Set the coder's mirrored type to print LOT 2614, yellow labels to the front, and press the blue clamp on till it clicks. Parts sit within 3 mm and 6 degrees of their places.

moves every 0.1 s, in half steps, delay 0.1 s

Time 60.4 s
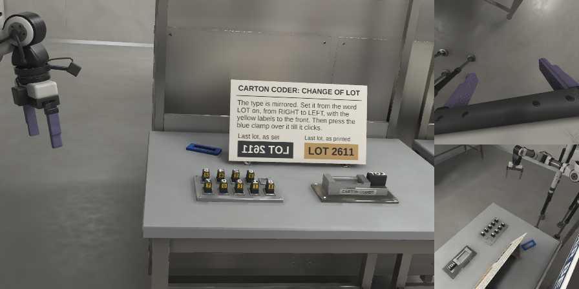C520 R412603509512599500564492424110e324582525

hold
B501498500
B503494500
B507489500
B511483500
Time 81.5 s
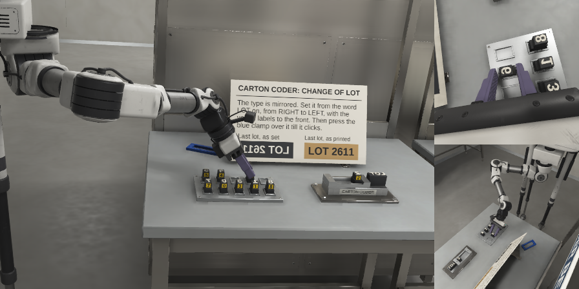C520 R529639564558581505508500400034e444571489

hold
hold
hold
hold
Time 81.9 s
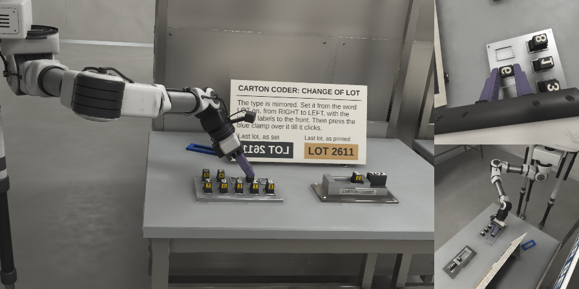C520 R529639564558581504508499400022e445571489

hold
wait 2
R498478501
R502454499
R516434499
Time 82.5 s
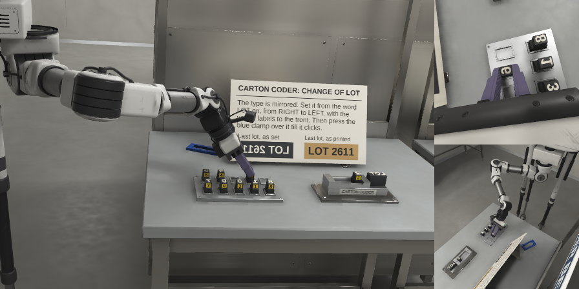C520 R529636564558581504508499400021e444568489

R539432497
R570454496
R594482495502498499500e539498534
R607498494
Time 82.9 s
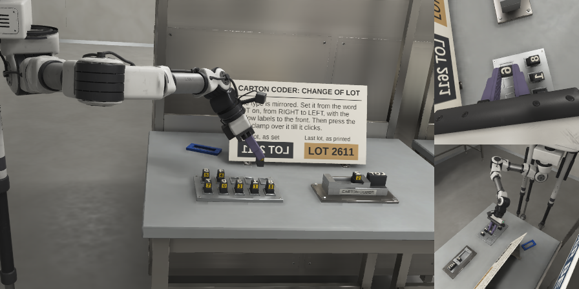C520 R540625564558581505508500400021e449564493

R608500491
R608500491
R608500493
R608500493
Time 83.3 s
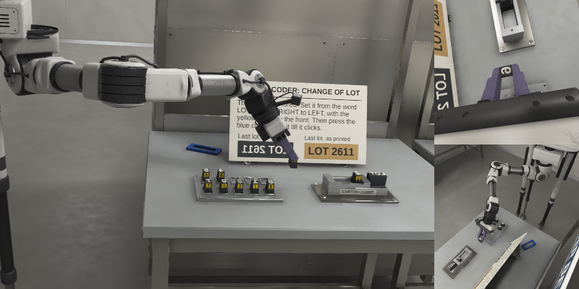C520 R562625562558582506509500400021e459568504

R608500493e553518572
R606500492
R600500493
R579502493
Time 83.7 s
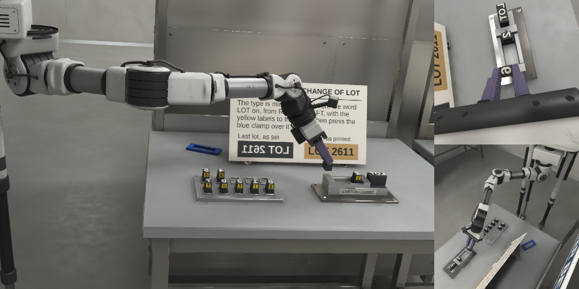C520 R582625561558582506509500400021e468571515

R557500496
R530500497
hold
hold
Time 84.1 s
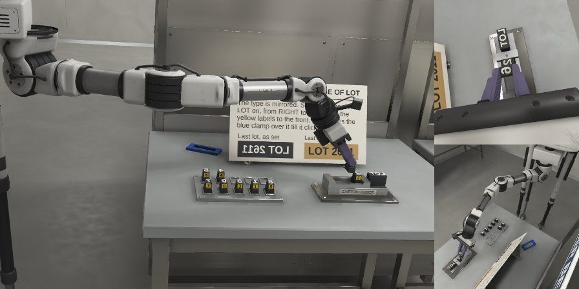C520 R594625560558581505509500400021e474575529

R499500498500498500500
R500500500
hold
hold
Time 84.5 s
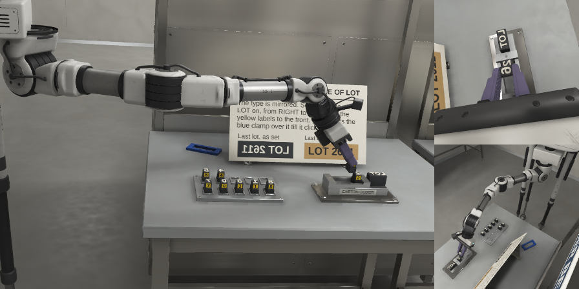C520 R594625560558581506510500401021e474575529

hold
R500518500500502500500
R500534500
R500538500
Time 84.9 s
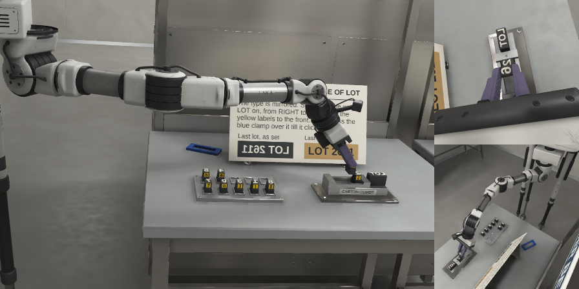C520 R594629560558581505509500400021e474577529

R502530499
R502526499
R502524499e501504504
hold
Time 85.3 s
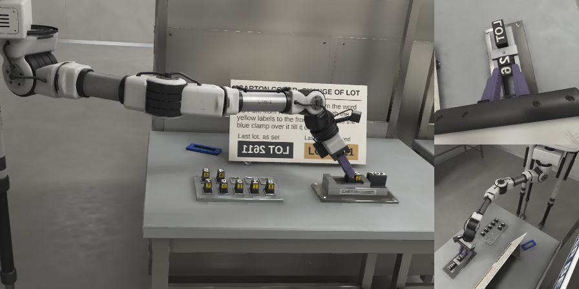C520 R595634560558581505509500400021e474580530

R500506500
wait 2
R500506500501502502510
R500506500501502502509
hold
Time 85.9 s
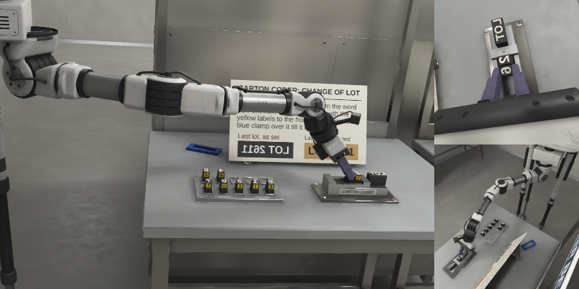C520 R595634560558581505509500400021e474579530

R500502500500500500500
hold
hold
hold
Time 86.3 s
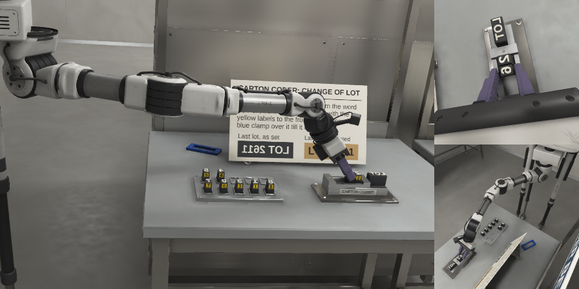C520 R594635560558581505509500400030e474579530

hold
hold
R496482499500500500503
R487462498500500500504
R458456492
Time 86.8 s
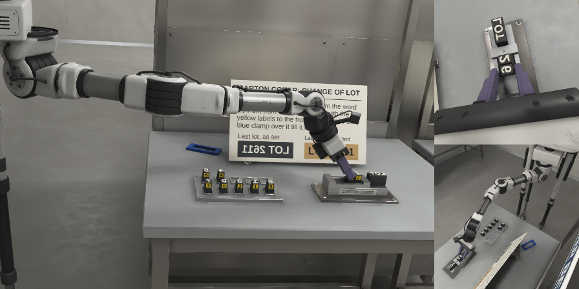C520 R594633560558581505508500400031e474579529

R427468486
R406486480e446462401
R401496481e442462411
R397500482
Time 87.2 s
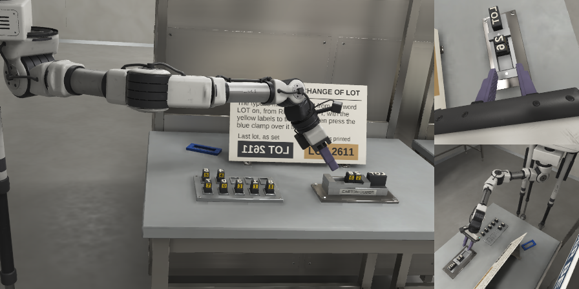C520 R576627556559581505508500400034e463570509

R396502481
R398502480
R399502482e436478440
R397500482e434476444
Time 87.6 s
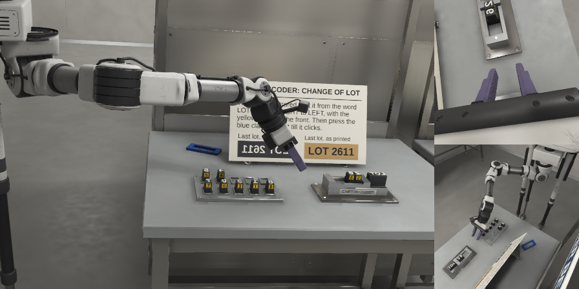C520 R558627553559581505508500400034e453567497

R398502480e433480449
R403504481
R409510483
R438524489
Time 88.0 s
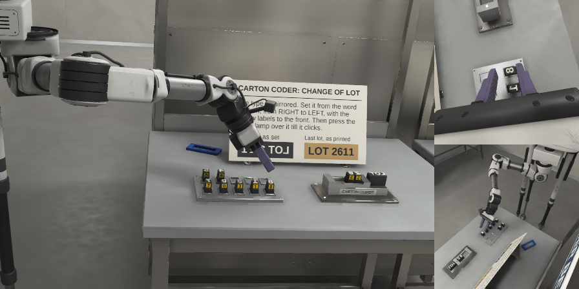C520 R535627548559581505508500400034e436563484

R469532494
R489526499
hold
hold
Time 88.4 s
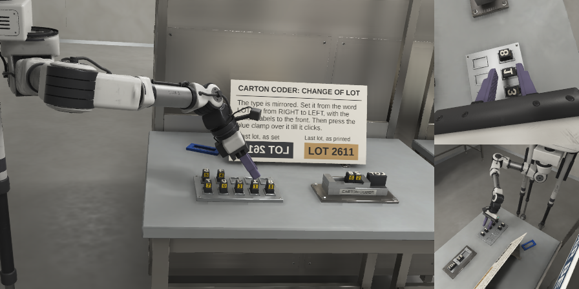C520 R531632548558581505509500400034e433565482

hold
R502514499
R502528499
R500534500
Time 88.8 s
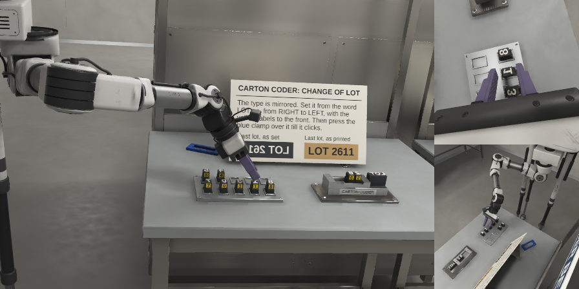C520 R531634548558581505508500400034e434566482

R500530500
R500518500
hold
hold
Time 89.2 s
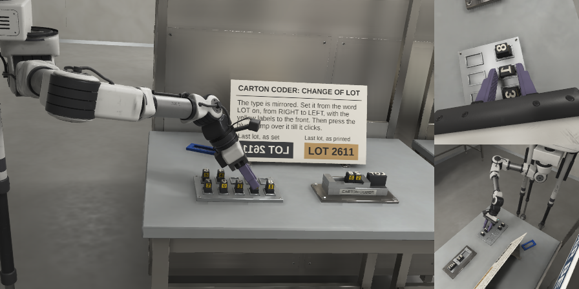C520 R531639548558581505509500400034e434569482

R500500500501500502478
hold
hold
hold
hold
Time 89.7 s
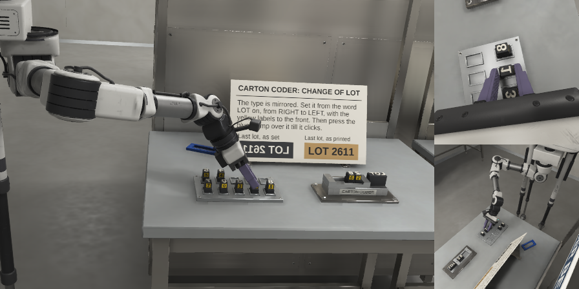C520 R531639548558582505509500400021e435569482

hold
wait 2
R500476500
R504450501
R523432506e510456514
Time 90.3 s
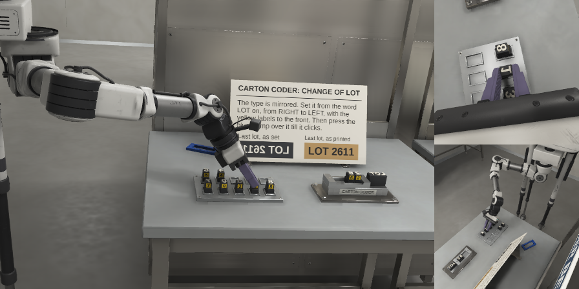C520 R531636548558581505508500400021e434566482

R549434511e528460525
R580458516
R602484520
R613498523
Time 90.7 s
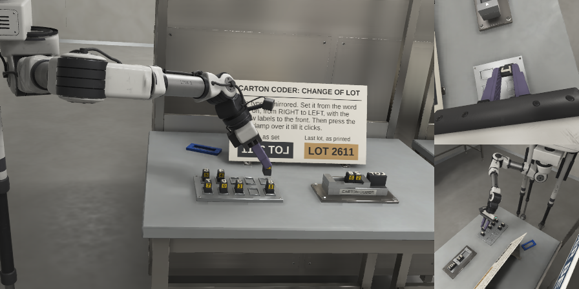C520 R543625550557582505509500400021e444563490

R615500522499498498500e575520563
R615500522e573520570
R615500522e573526579
R613502523e572528587
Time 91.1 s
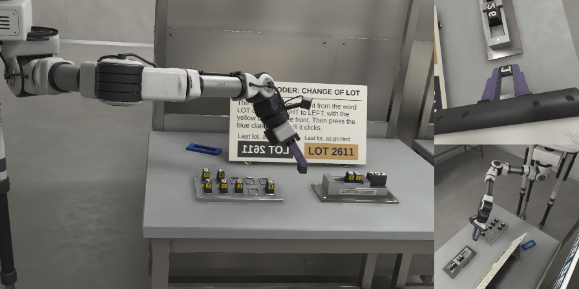C520 R567625555557582506510500400021e460567505

R608502520e564530592
R588500516e551524583
R564500510
R533500505
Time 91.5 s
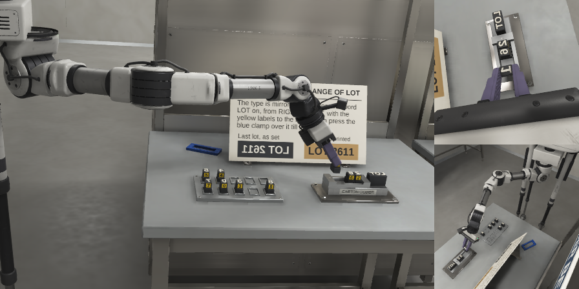C520 R587625559557582506510500400021e471572522

hold
R502500499
hold
R500502500
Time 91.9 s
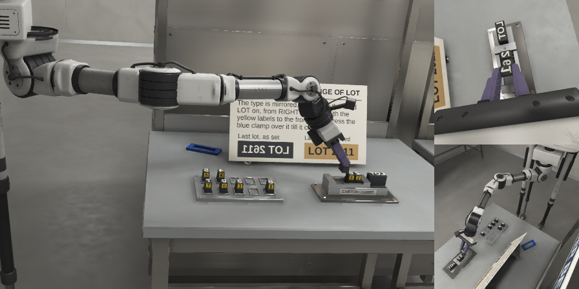C520 R590625559558581505510500400021e471573523

R500516500
R500532500
R502538499
R502534499
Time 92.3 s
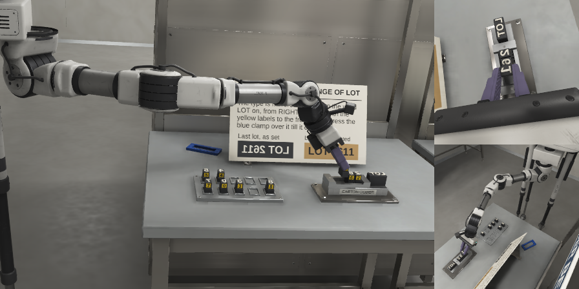C520 R590629559558582505510500400021e471575523

R502526499
R502522501
hold
R500504500
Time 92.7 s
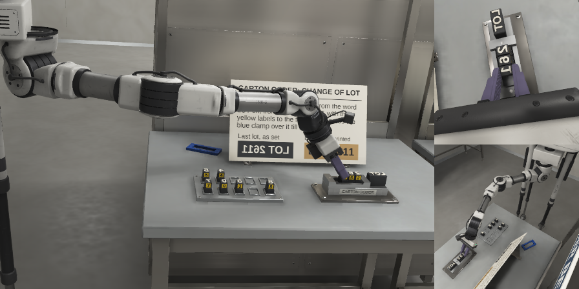C520 R590634559558581505510500400021e472578524

hold
hold
R500504500500500500510
R500504500500500500509
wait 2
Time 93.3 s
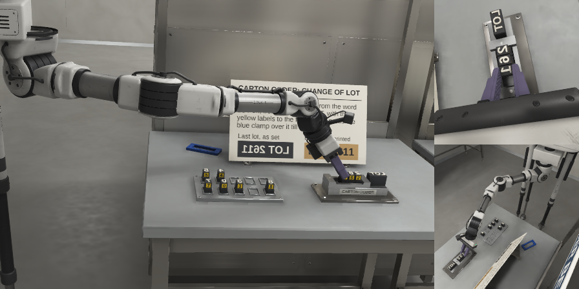C520 R590634559558581506509500400026e472578523

hold
hold
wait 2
R494478500500500500503
R482460501500500500504e490466480
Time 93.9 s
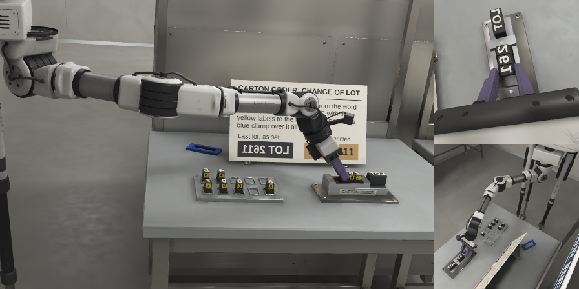C520 R590635559558581505509500400030e472578524

R451458502
R418474503
R399488503501500502500
R392498503e447468428
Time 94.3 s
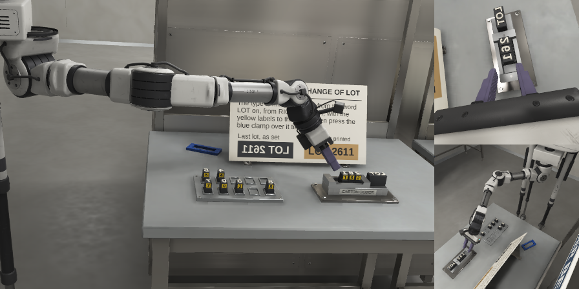C520 R581628560558581505509500400034e467571514

R391502505
R391502505499500502500
R391500505
R390502503e449474455
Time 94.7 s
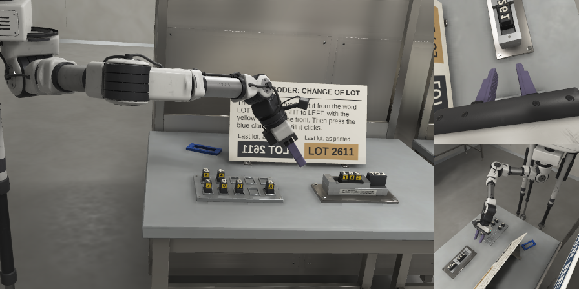C520 R558627561558581505509500400034e455565500

R391502505501500504500e448474457
R391502505e449478463
R393502504
R393502504
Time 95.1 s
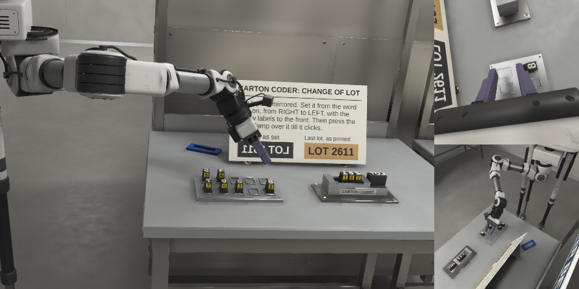C520 R533627561557582505509500400034e442559489

R395502504
R403508504
R432522503
R466532504501502502500
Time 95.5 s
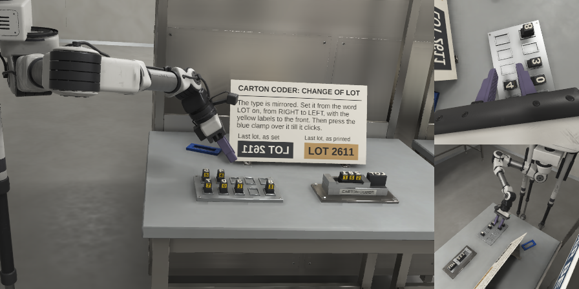C520 R512628562557582505509500400034e433559483

R488524503
R496510501
hold
hold
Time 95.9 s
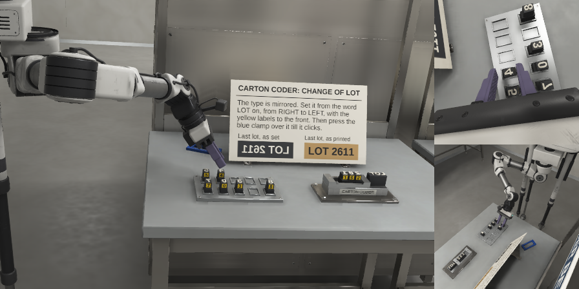C520 R510632563556582505508500400034e433561483

R500514500
R500528500
R500536500500498500500
R499530498
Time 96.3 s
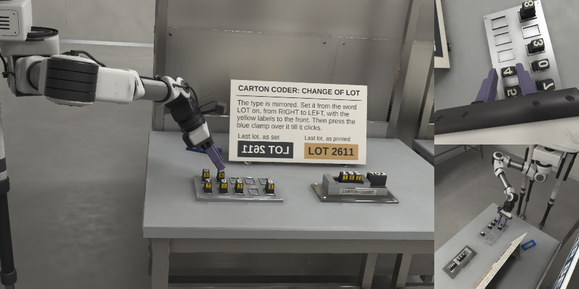C520 R509635562556583505508500400034e434563483

R499518498
hold
hold
R500500500500500500478
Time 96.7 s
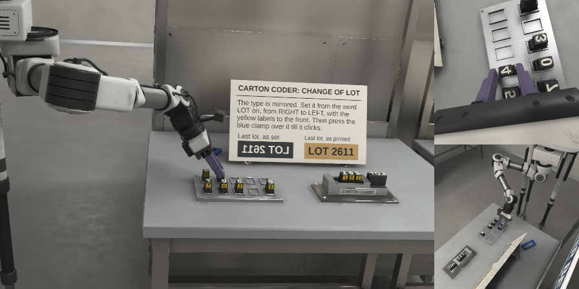C520 R509639562556583505509500400034e434566483

hold
hold
hold
hold
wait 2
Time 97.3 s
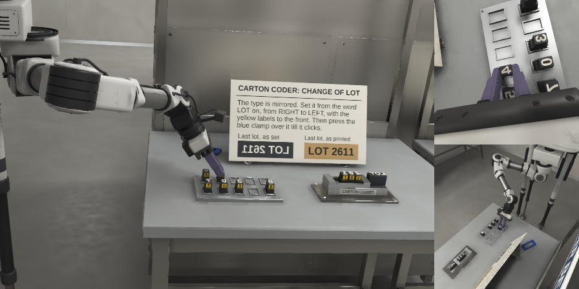C520 R509639562556583505509500400021e434566483

hold
R500478500e500478506
R502454501
R516436499
R537434498
